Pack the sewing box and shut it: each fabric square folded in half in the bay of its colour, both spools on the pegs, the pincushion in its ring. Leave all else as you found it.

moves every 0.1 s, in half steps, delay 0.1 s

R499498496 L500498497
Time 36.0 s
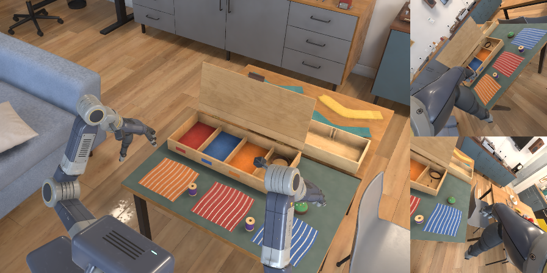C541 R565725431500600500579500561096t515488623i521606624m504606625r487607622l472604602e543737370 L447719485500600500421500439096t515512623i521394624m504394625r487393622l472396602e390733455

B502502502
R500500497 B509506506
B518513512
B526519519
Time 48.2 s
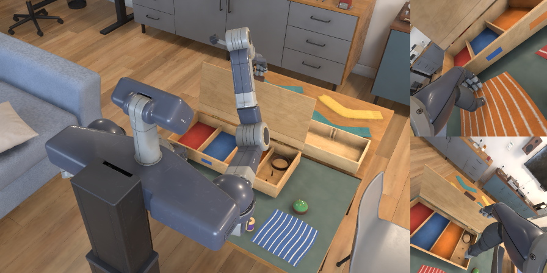C541 R538695550500600500554500584096t515488623i521606624m504606625r487607622l472604602e538707486 L474797544502600504446504416021t515471624i521435625m504434625r488435622l473433609e381757507

Lt500502500i500499500m500499500r500499500l500498500
Lt499503502i500501501m500502501r500501500l500501500
Lt500501501i500499501m500500501r500503500l500503500
Lt500502502i500500501r500502500l500502500
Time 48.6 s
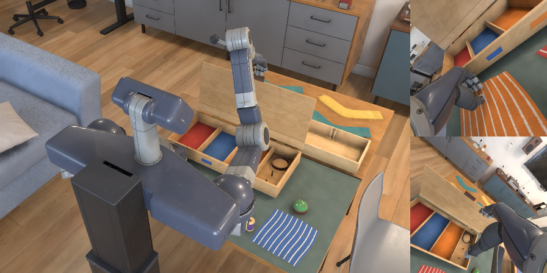C541 R538695551500600500554500584096t515488623i521606624m504606625r487607622l472604602e538707486 L474797544502600504446504416014t515466623i521437625m504437625r488437622l472435609e381757507

Lt501492498i500504499m500503499r500505500l500504500
L501500497t502480492i500511496m500507497l500503500
L501502497t502477490i499513495m500508497r500504500l500504500
Lt499510503i500496502m500498501r500496500l500497500
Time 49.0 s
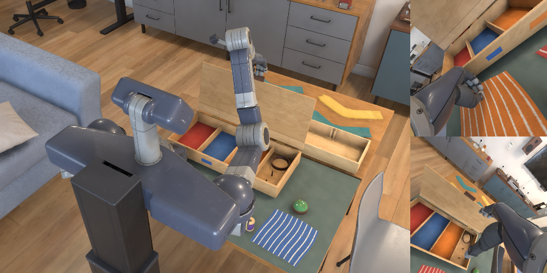C541 R538695550500600500554500584096t515488623i521606624m504606625r487607622l472604602e538707486 L474797544502600504446504416000t516454620i521444623m504442623r488442622l472440609e381757507

L501500497
L501500497t499510505i501500502m500499503r500500499l501500500
L501502497t500496499i500501500m500502500r500505500l500505500
Lt502482493i500509497m500506498r500506500l500506500
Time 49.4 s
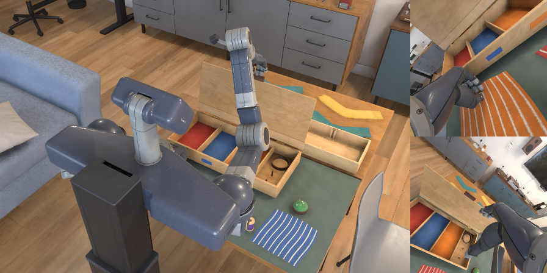C541 R538695550500600500554500584096t515488623i521606624m504606625r487607622l472604602e538707486 L474797544502600504446505416005t515461623i521442625m504441625r488440621l472438609e381757507

Lt503474488i499513494m500509496r500505500l500505500
Lt504471483i499517492m500511495
Lt505473484i499518492r500502500
L501498497t500511505i500500501m500499502r500503500l500504500
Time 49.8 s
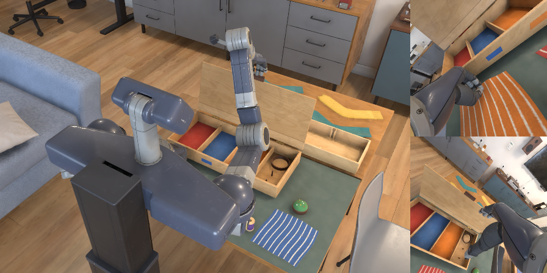C541 R538695550500600500554500584096t515488623i521606624m504606625r487607622l472604602e538707486 L474797544502600504446505416000t515449619i522444624m504447623r488446621l472444610e381757507

Lt500511506i498501501m501500503r500505500l500506500
Lt499513508i496499502m500500503r500505500l500506500
Lt500510506i498502501m500502502r500505500
Lt501508505i499504500m500504501r500503500
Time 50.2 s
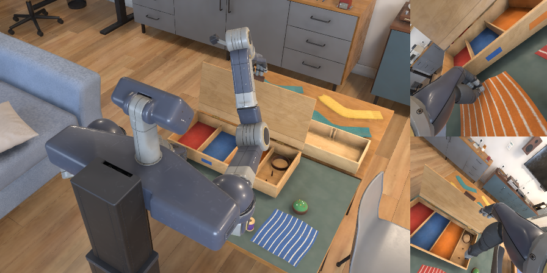C541 R538695550500600500554500584096t515488623i521606624m504606625r487607622l472604602e538707486 L475797544502600504446504416000t514446620i522446625m504449625r488451622l472450610e382757507

Li499506499
Lt501507503i499507498
Lt502498498i498510496m501505497
Lt504482490i496518492m501509495
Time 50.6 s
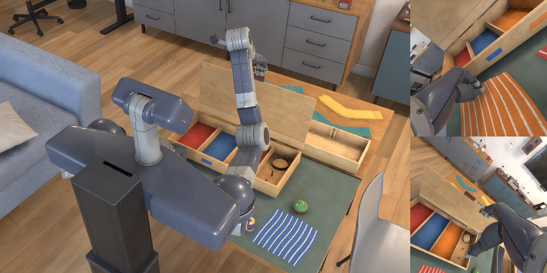C541 R538695550500600500554500584096t515488623i521606624m504606625r487607622l472604602e538707486 L475797544502600504446505416000t514447622i523447626m503451626r488453622l472451610e382757507

Lt506470479i496525487m502513492
Lt506471481i494522489
Lt506480486i495513493m502507496
Lt506483488i497515492m501505497
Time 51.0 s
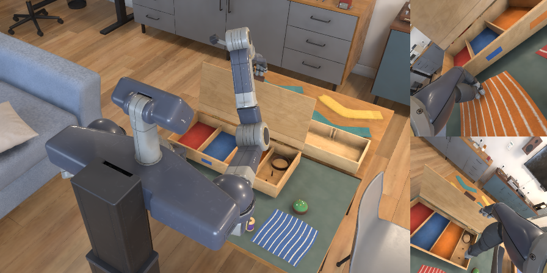C541 R538695550500600500554500584096t515488623i521606624m504606625r487607622l472604602e538707486 L474797544502600504446504416000t513436615i521455623m504459621r488453622l472451610e382757507

Li497516491
Lt503511505i499500500m500493502r500496500l500496500
hold
Lt503502502i499505498m500496502
Lt506482488i497518490m501505499r500503500l500503500
hold
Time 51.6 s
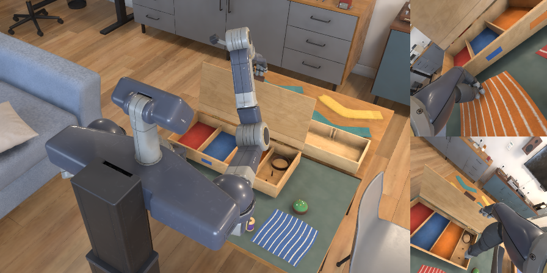C541 R538695550500600500554500584096t515488623i521606624m504606625r487607622l472604602e538707486 L475797544502600504446504416000t514437616i522453624m505459620r488450622l472447610e382757507

Lr500503500
Lm501504498
Li498515492
Lt503510505i499499500m500494502r500498500l500499500
Lm500493502r500496500l500496500
